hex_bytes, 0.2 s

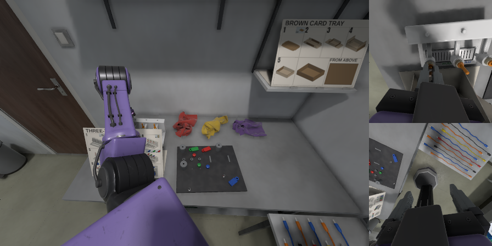R 371 290 -5, 0 100 0, 60 0 -80, 94. L -357 627 608, 0 100 0, 95 0 -30, 13. Base. Head 53 45. Camera 783, 0 71 70, 100 0 0

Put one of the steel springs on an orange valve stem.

8008008008008008000008027FC82280280A7FFECA800800800800800
